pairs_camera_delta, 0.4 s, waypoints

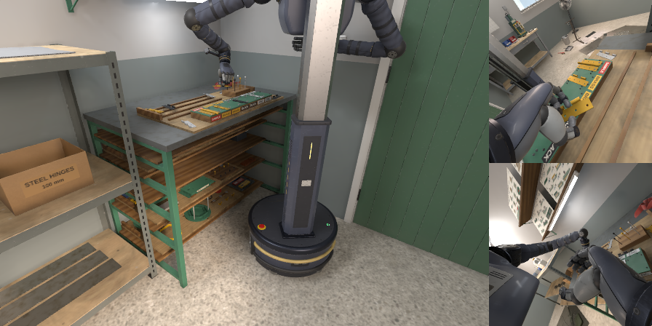R 290 -634 1423, -60 28 -75, -79 -28 54, 45, tips 15 17 124, 21 77 125, 4 77 125, -12 78 122, -27 80 109. L -128 -419 1523, -19 92 34, -34 -39 85, 10, tips 17 -29 107, 18 -63 108, 6 -45 64, -10 -42 57, -22 -41 52. Base. Camera 1314, 1 -89 -46

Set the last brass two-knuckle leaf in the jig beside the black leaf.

R: position x=+0 y=+0 z=+0 grip=+1 thumb thumb_x=+0 thumb_y=-1 thumb_z=+0 index index_x=+0 index_y=+1 index_z=+0 middle middle_x=+0 middle_y=+0 middle_z=+0 ring ring_x=+0 ring_y=+0 ring_z=+0 little little_x=+0 little_y=+0 little_z=+0 | L: position x=+33 y=+41 z=-36 rotation rx=+0.0 ry=+27.3 rz=+11.3 grip=-10 thumb thumb_x=+0 thumb_y=-3 thumb_z=-2 index index_x=+1 index_y=+5 index_z=-2 middle middle_x=+0 middle_y=+0 middle_z=+0 ring ring_x=+0 ring_y=+1 ring_z=+0 little little_x=+0 little_y=+0 little_z=+0 | base forward=+0 left=+0 turn_left=+0.0
